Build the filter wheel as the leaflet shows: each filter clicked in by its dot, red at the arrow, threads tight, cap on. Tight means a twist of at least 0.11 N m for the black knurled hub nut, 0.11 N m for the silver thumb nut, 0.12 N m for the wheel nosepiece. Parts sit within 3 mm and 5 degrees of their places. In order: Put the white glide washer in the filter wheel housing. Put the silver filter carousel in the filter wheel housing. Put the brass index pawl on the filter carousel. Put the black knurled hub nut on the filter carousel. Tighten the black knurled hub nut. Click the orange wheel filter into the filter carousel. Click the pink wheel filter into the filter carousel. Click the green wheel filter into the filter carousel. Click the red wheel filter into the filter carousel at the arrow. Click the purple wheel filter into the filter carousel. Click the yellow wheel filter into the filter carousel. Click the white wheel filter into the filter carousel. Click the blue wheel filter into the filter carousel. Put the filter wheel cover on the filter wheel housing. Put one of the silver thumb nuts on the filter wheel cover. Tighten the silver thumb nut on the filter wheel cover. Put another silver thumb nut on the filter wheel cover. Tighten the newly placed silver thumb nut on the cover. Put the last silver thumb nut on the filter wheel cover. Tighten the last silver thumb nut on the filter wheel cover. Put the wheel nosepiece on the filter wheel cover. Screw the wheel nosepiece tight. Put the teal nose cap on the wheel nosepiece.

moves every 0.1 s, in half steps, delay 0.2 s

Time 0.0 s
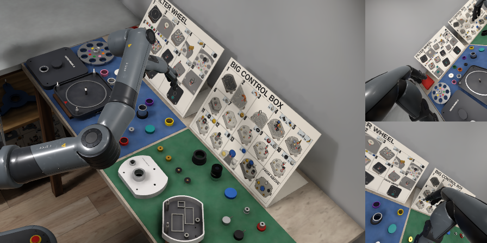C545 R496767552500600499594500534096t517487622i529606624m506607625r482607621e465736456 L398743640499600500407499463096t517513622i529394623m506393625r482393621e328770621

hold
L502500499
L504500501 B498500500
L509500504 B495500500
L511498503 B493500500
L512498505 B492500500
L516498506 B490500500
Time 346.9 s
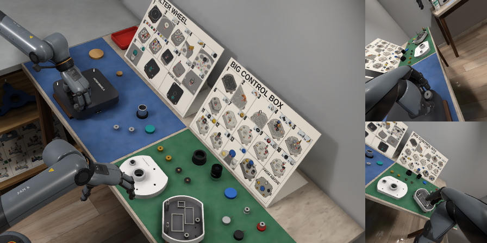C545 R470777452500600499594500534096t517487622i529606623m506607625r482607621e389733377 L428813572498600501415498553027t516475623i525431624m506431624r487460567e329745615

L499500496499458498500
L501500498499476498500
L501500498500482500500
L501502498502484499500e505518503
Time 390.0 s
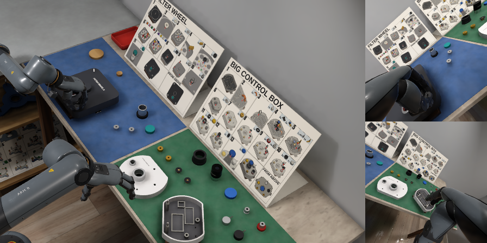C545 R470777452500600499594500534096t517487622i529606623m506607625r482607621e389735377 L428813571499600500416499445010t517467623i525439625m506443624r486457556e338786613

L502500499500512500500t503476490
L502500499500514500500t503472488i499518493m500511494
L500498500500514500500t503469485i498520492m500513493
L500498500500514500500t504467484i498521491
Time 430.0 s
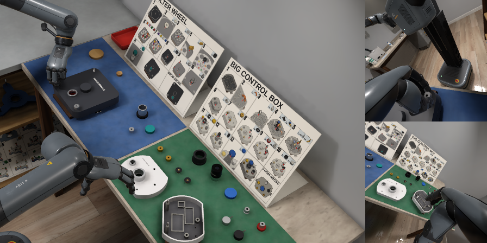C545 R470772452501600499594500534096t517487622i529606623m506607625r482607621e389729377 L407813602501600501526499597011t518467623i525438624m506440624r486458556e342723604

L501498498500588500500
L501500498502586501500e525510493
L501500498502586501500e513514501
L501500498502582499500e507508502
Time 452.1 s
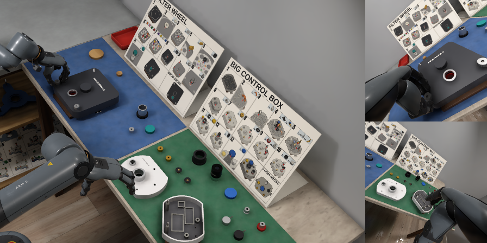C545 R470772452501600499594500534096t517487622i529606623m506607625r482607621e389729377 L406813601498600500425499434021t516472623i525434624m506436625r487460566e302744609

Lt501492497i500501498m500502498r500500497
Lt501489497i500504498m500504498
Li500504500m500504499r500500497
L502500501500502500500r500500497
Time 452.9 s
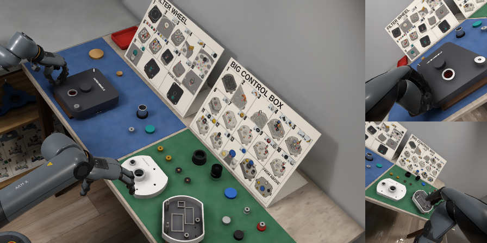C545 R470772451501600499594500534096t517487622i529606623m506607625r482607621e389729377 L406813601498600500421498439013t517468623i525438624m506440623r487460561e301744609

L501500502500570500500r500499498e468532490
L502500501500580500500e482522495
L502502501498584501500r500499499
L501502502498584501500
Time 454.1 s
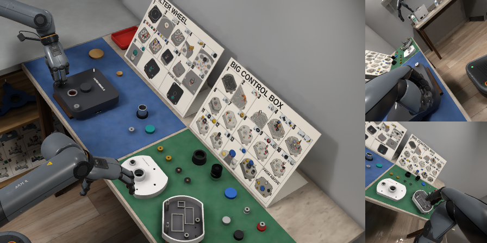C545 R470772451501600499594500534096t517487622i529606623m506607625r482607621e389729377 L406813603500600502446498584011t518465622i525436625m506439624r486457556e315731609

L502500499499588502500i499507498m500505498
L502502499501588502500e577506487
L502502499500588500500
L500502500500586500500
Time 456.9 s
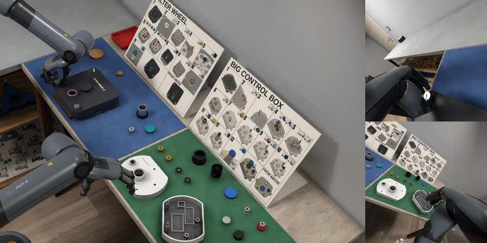C545 R470772452501600499594500534096t517487622i529606623m506607625r482607621e389729377 L407813602501600499600499496027t516474623i526431624m506431624r487458560e354725600

L500500500500482500500r500501504
L500500500500466500500
L498500501500448500500
L501502502500432500500r500500501e499502502
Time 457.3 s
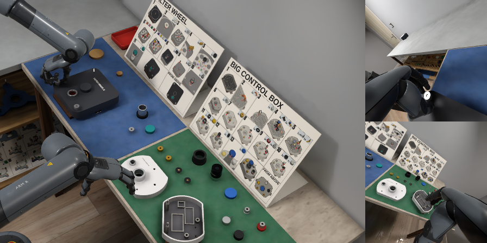C545 R470772451501600499594500534096t517487622i529606623m506607625r482607621e389729377 L407813602501600500600499506029t516476623i526431624m506430624r487459566e354725600

L501500502500418500500e493500504
L500500500500410500500e480500510
L498498501499408498500
L498498501498406499500
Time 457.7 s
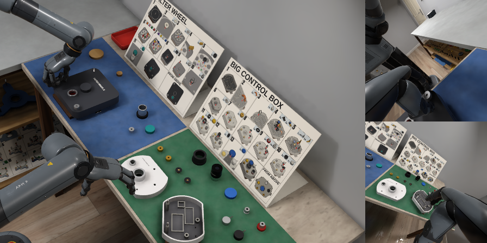C545 R470772452500600499594500534096t517487622i529606623m506607625r482607621e389729377 L408813602501600501583498556029t516476623i526431624m506430624r487459567e354726601

L498500501498406499500
L498500501500406500500
L498498501500406500500
L498498501499406498500
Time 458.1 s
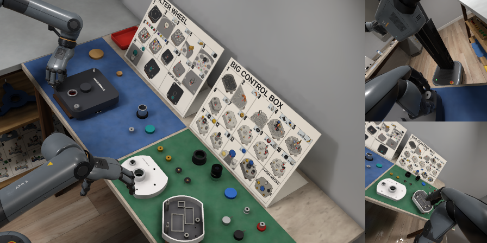C545 R470772452500600499594500534096t517487622i529606623m506607625r482607621e389729377 L407813602501600502526498597029t516476623i526431624m506430624r487459567e344726605

L498500499499406498500
L496500499500406500500
L496500499500408500500
L499502496499408498500
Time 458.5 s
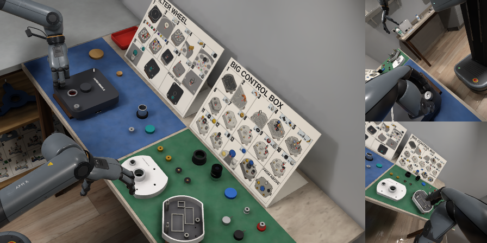C545 R470772452500600499594500534096t517487622i529606623m506607625r482607621e389729377 L407813602499600502457498590029t516476623i526431624m506430624r487459567e325728608

L501500496501412498500
L501498498501414498500e426556488
L499498498501418498500e442554487
L499498498502418499500e456562490
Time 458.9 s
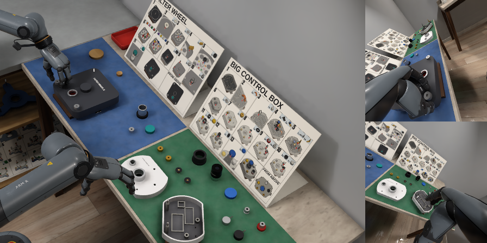C545 R470771452500600499594500534096t517487622i529606623m506607625r482607621e389729377 L406813602498600501410498543029t516476623i526431624m506430624r487459567e303741609

L501496498502414499500e476562496
L502498499504410499500e497536503
L504496499503418497500e521492509
L500502500502430499500e536450511
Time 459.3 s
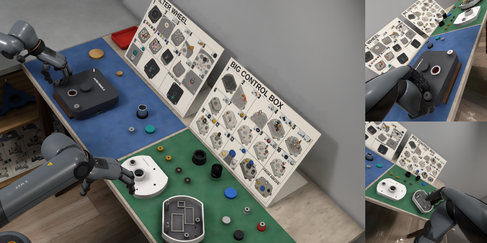C545 R470771452501600499594500534096t517487622i529606623m506607625r482607621e389729377 L406813601498600499402497481029t516476623i526431624m506430624r487459567e293754607

L502498499502448499500e540430508
L499502498502466499500e532450503
L500500500502482499500
L500500500500494500500
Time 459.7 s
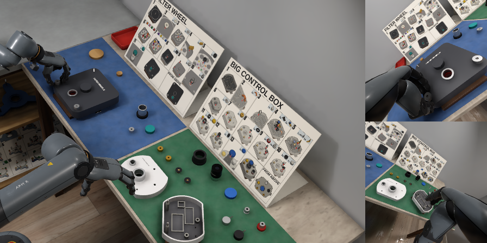C545 R470772451500600499594500534096t517487622i529606623m506607625r482607621e389729377 L406813601498600499421498439029t516476623i526431624m506430624r487459567e300746609

hold
hold
Lt501498500i500501500m500501500
Lt501493500i499507500m500507500
Lt500490500i499510500m500511500
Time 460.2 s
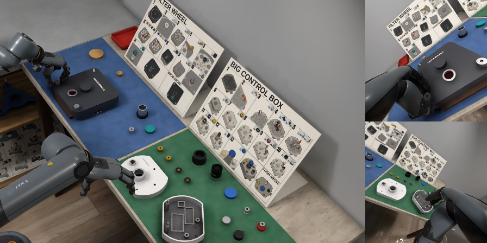C545 R470772452501600499594500534096t517487622i529606623m506607625r482607621e389729377 L406813601499600499424499435029t516476623i526431624m506430624r487459567e302743609

Lt500497500i500501500m500501500
Lt500493498i500502499m500502499r500500498
Lt501489496i500503498m500503498r500500497
L501500502t501489497i500505499r500500497
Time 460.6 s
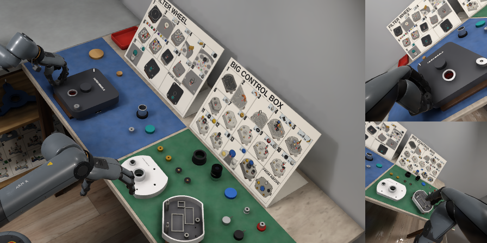C545 R470772452501600499594500534096t517487622i529606623m506607625r482607621e389729377 L406813601499600499424499435017t517470623i525437625m506436624r487459567e302743609

Lt501490497m500504499r500500497
Li500504499r500500497
L501498502500510500500t501489497r500500497
L501500502500524500500i500504499r500500497e478526496
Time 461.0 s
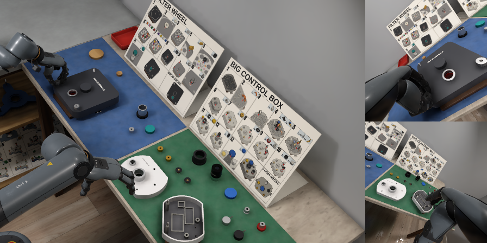C545 R470772451501600499594500534096t517487622i529606623m506607625r482607621e389729377 L406813601499600499424498435013t517467623i525439624m506438624r487459563e302743609

L501500502500540500500
L501500502500554500500r500499497
L501500502500570500500
L501500504500582500500
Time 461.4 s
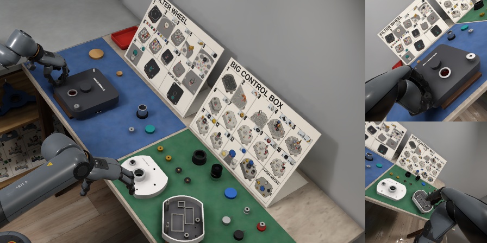C545 R470772451501600499594500534096t517487622i529606623m506607625r482607621e389729377 L406813601498600500412498453012t517467623i525439624m506438624r487459559e298747608

L501502504500584500500r500499499
L503502503500584500500e521480507
L503500503498582501500e537470513
L503500503498584501500e550464515
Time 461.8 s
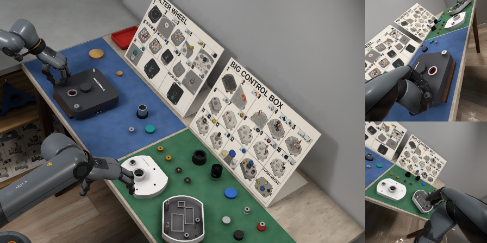C545 R469771451501600499594500534096t517487622i529606623m506607625r482607621e389729377 L406813601498600501401498510012t518467623i525439624m506438624r487458557e294750607

L503502503498586499500e570446514
L502502501498586499500
L503500503500584500500e619390487
L503498503500586500500e626408477
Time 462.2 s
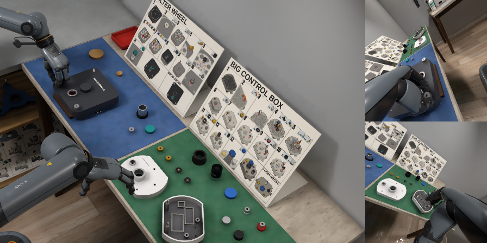C545 R469772452501600499594500534096t517487622i529606623m506607625r482607621e389729377 L406813602499600501426498567012t518467623i525439624m506439624r486458557e305742610

L506500498500588500500t499491497i500506498m500505498
L506500498498588501500
L504500499498586501500
L504500499500586500500
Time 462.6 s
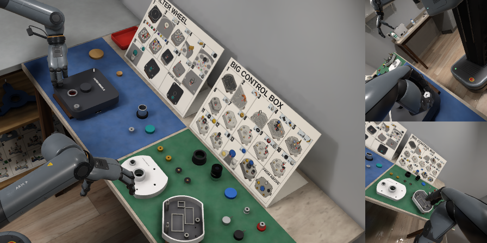C545 R470772452501600499594500534096t517487622i529606623m506607625r482607621e389729377 L406813602500600502481498598011t518466623i525438624m506438624r486458557e329725606

L503500497500588500500
L503500497500588500500
L503500497500588500500
L503500497501586502500
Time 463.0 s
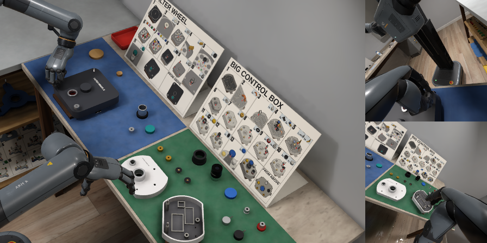C545 R470772452501600499594500534096t517487622i529606623m506607625r482607621e389729377 L407813603502600501544498590011t517466623i525438624m506438624r486458557e345724603

L503500497501586502500e525510493
L501500496500586500500e509512502
L499500496500580500500e502506501
L501500496500568500500e502500499
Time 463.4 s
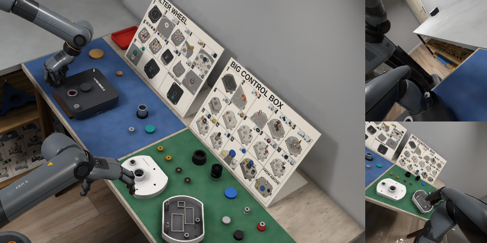C545 R470772451500600499594500534096t517487622i529606623m506607625r482607621e389729377 L407813602502600500589499546011t517466623i525438624m506438624r486458557e354725600

L501500496500552500500e502498499
L501500496500536500500e500498500
L501500496500520500500
L501500498500508500500
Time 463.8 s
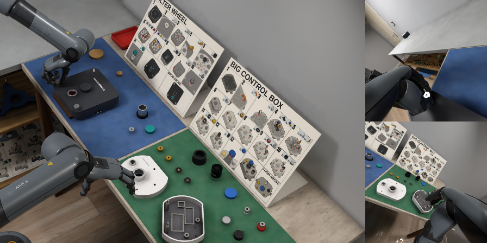C545 R470772452500600499594500534096t517487622i529606623m506607625r482607621e389729377 L408813602502600499600498502011t517466623i525438624m506438624r486458557e354725600

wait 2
Lt499494498i500503499m500502499
Lt500499500i500501500m500501500
Lt500501500i500499500m500499500
Lt500502500i500499500m500499500
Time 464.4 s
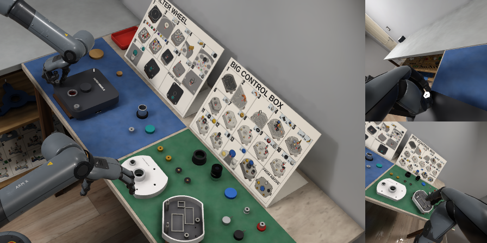C545 R470772452501600499594500534096t517487622i529606623m506607625r482607621e389729377 L408813602501600499600499496013t517467623i525437624m506437624r486458557e354725600

Lt500502500i500498500m500498500
Lt500502500i500498500m500497500
Lt500505500i500495500m500495500r500501502
Lt500506500i501494500r500501505
Li500497500r500502506
Lt500503501m500499501r500501506
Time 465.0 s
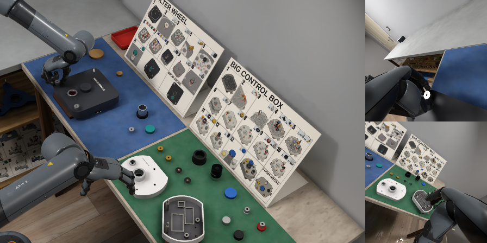C545 R470772452500600499594500534096t517487622i529606623m506607625r482607621e389729377 L408813601501600499600499496022t517471623i525433624m506433624r487458558e354725600

L500500500500496500500m500499501r500501505
L498500501500486500500
L498500499500470500500
L498500501500452500500
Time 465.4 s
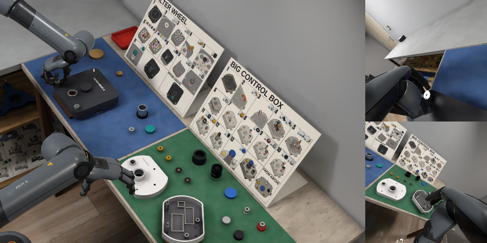C545 R470772451501600499594500534096t517487622i529606623m506607625r482607621e389729377 L408813602501600499600499499028t517476624i526431624m506431625r487460566e354725600

L500500500500434500500
L501500502500420500500
L500500500500412500500
L498500501500406500500
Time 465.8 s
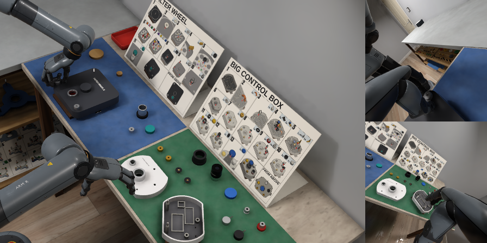C545 R470772452501600499594500534096t517487622i529606623m506607625r482607621e389729377 L407813602502600500592498538028t517476624i526431624m506431625r487460566e354726601

L498498501500406500500
L499498502499406498500
L498500501499406498500
L498500501498408499500
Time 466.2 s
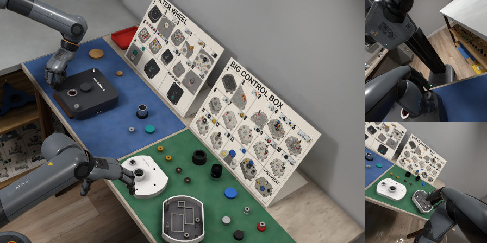C545 R470772452500600499594500534096t517487622i529606623m506607625r482607621e389729377 L407813602501600502546498589028t517476624i526431624m506431625r487460566e348727603

L498500501498408499500
L498500501500406500500
L496500501502406499500
L496500501502406499500
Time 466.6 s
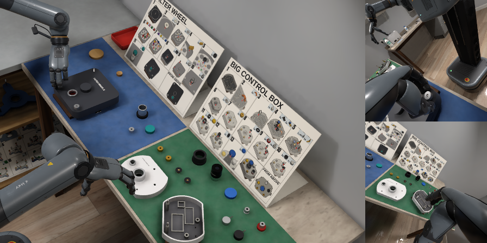C545 R470772452500600499594500534096t517487622i529606623m506607625r482607621e389729377 L407814602500600502477498597028t517476624i526431624m506431625r487460566e331727608

L499500496499408498500e387574505
L503500495499414498500
L503498495501418498500
L499498498502418499500e438548486
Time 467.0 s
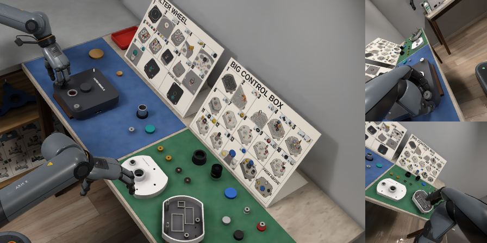C545 R470772452500600499594500534096t517487622i529606623m506607625r482607621e389729377 L406814602498600501420498560028t517476624i526431624m506431625r487460566e308737609

L499498498501418498500e451556489
L501498498503416497500e471564494
L502498499504412499500e492542500
L502500499504414499500
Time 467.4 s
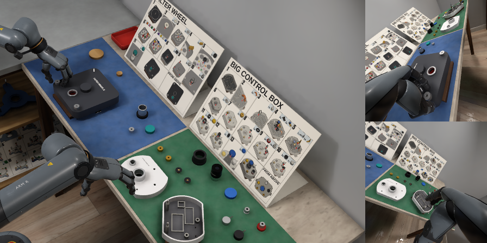C545 R470771451500600499594500534096t517487622i529606623m506607625r482607621e389729377 L406813601498600499400498502028t517476624i526431624m506431625r487460566e295749607

L502498499502424499500e530470512
L502496499502444499500e538440510
L500500500502462499500e537438504
L500502500502478499500e523464502
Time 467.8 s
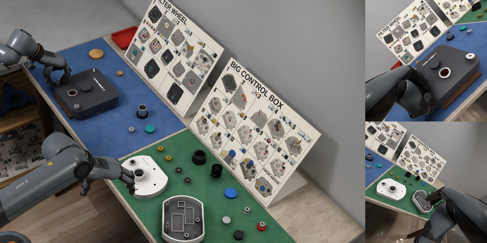C545 R470771452501600499594500534096t517487622i529606623m506607625r482607621e389729377 L407813601498600499416498446028t517476624i526431624m506431625r487460566e297752608

hold
L500498500500498500500
hold
Lt500499500i500499501m500501500
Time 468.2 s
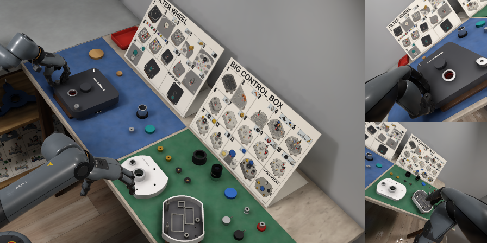C545 R470772452500600499594500534096t517487622i529606623m506607625r482607621e389729377 L407813601499600499424499435028t517476624i526431624m506431625r487460566e302743609

Lt500494500i500504501m500505500
Li500505500m500506500
Lt500495500i499507500m500506500
Lt500495500i499507500m500506500
Lt499500500i499506500m500506500
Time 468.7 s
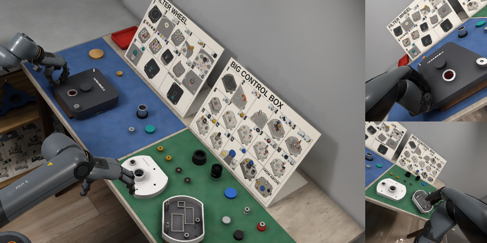C545 R470772452501600499594500534096t517487622i529606623m506607625r482607621e389729377 L407813601499600499424499435019t517471624i525435625m506436625r487460566e302743609

Li499507500m500506500
L500500500500506500500t501490497i500506498m500505498
L498500501500516500500t503474491i499512495m500511494r500499498
L498500501500530500500t505461482i499518492m500516490r500500497
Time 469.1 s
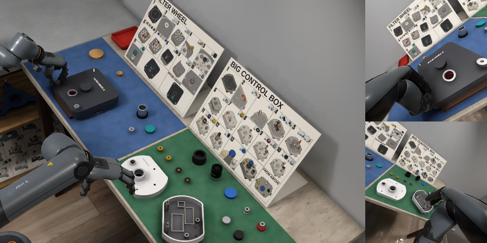C545 R470772452500600499594500534096t517487622i529606623m506607625r482607621e389729377 L407813601499600500424499435014t517471624i525441626m506440626r487460566e302743609

L498498501500544500500t505460480i498520491m500518490r500500497
L499498502500556500500m500518490r500500497
L499498502500566500500r500500497e473530491
L499498502500572500500r500500497
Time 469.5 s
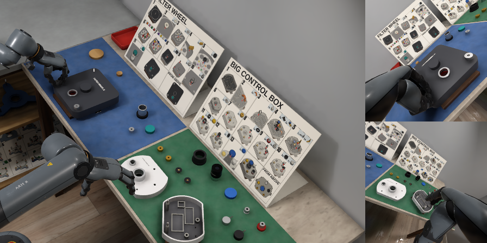C545 R470772451500600499594500534096t517487622i529606623m506607625r482607621e389729377 L406813601498600500410498457009t518467623i525442625m506441625r487460563e297747608

L501500504500576500500r500500497
L501500504500576500500
L501500504500574500500r500499498
L501500504500574500500
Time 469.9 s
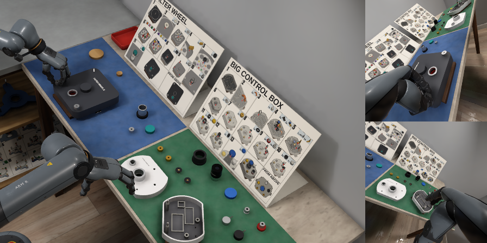C545 R469771451501600499594500534096t517487622i529606623m506607625r482607621e389729377 L406813601498600501401498510009t518467623i525442625m506441625r487460559e294750607

L503500503498576501500
L503500503498576501500t504463481r500499499e574430511
L500498506500574500500e598386493
L502496506502574499500e616378478
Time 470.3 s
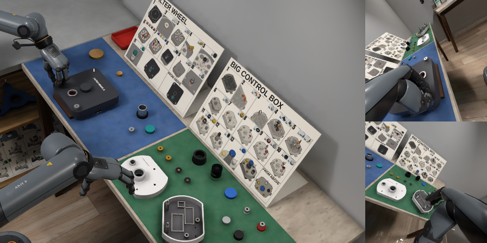C545 R469771452501600499594500534096t517487622i529606623m506607625r482607621e389729377 L406813601499600501421498561009t518467623i524442625m506441625r487459558e302746610

L503496503502574499500e617412473
L506498500500568500500m500520489r500499499e597458481
L506498500498560501500
L506498500498544501500
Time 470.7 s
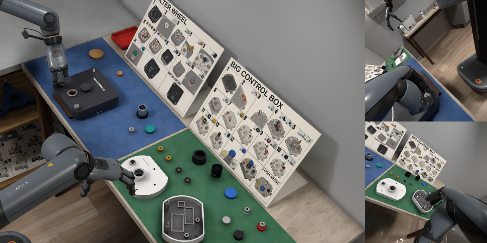C545 R470772451501600499594500534096t517487622i529606623m506607625r482607621e389729377 L406813602500600502464498593009t518466623i525441625m506440625r487458557e323725607

L506498500500528500500
L506498498502520499500
L506498498502518499500
L506498500500518500500
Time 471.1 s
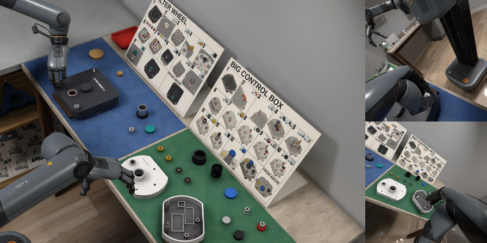C545 R470771452501600499594500534096t517487622i529606623m506607625r482607621e389729377 L406813602500600501492499600008t518466623i525441625m506440625r486457556e335723605

L506500500500518500500
L506500498502518499500
L506500498502518499500
L506500498500518500500
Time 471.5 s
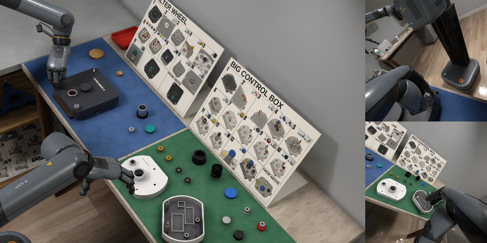C545 R469771452501600499594500534096t517487622i529606623m506607625r482607621e389729377 L406813602500600501505499600008t518466623i525441625m506440624r486457556e339723604

L506500498500518500500
L506500498500518500500
L506500498502518499500e511508501
L506500498502518499500t503464482e509510502
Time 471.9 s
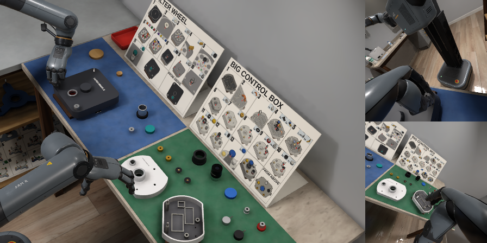C545 R469771452501600499594500534096t517487622i529606623m506607625r482607621e389729377 L406813602501600501519499598008t518466623i525441625m506440624r486457556e342723604

L506502498500518500500
L506500498500518500500
L506500498500518500500
L506500498500518500500
